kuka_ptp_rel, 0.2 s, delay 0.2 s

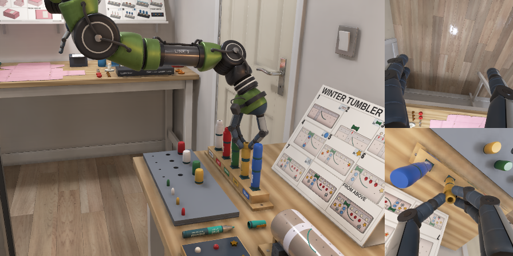R joints 1 13 73 -34 -63 -118, 583 -285 122, 0 0 -100, -59 80 0, 9, tips 0 -12 145, 12 13 147, -12 15 147. L joints 65 32 64 -38 -110 -74, 253 741 238, 0 0 -100, -100 0 0, 126, tips 0 75 145, 12 -74 147, -12 -74 147. Torso joints 841. Base. Camera 72 -1178 519, 34 88 -33, 93 -36 2

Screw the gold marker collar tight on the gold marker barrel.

R: PTP_REL {A1 -0.52, A2 1.50, A3 -2.18, A4 -1.59, A5 -4.75, A6 7.26}
R: GRIP(0.0)
